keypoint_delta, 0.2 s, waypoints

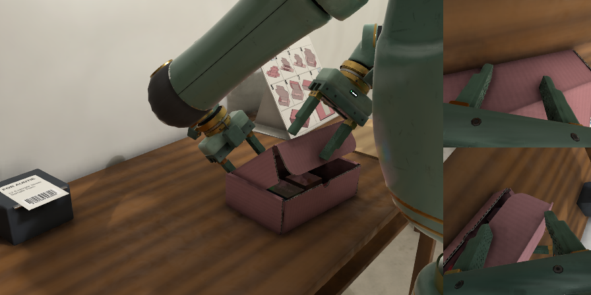R 158 305 768, -59 74 -32, -76 -64 -12, 70. L 69 419 888, 62 79 -4, 67 -50 56, 63. Base. Camera 463, 0 38 92, 100 0 0

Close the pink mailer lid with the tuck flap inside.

R500506502503504501496498500 L500500500 B500500500
